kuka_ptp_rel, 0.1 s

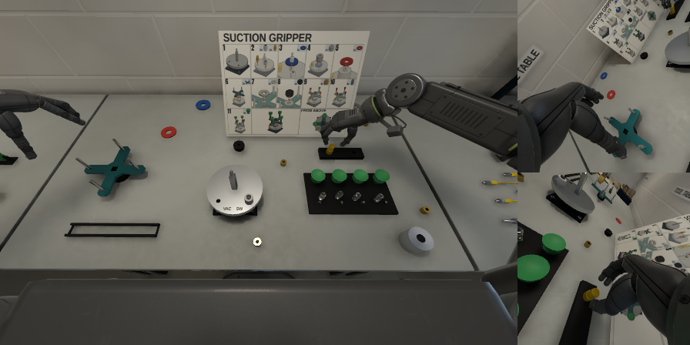R joints 81 62 -89 97 112 -57 -49, 507 -226 65, 1 0 -100, 26 97 0, 34, tips 13 16 105, 20 62 105, 5 62 105, -9 34 56, -18 34 49. L joints 92 103 -72 121 104 -70 -6, 382 397 222, 0 0 -100, -90 43 0, 81, tips 13 10 103, 18 -89 104, 3 -90 105, -11 -90 102, -24 -88 86. Torso joints 689. Base. Head 0 57. Camera 122 1 496, 54 0 -84, 0 -100 0

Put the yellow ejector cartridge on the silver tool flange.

R: PTP_REL {A1 -0.37, A2 -0.22, A3 -0.13, A4 -0.34, A5 0.02, A6 0.14, A7 -0.20}
R: GRIP(33.6)
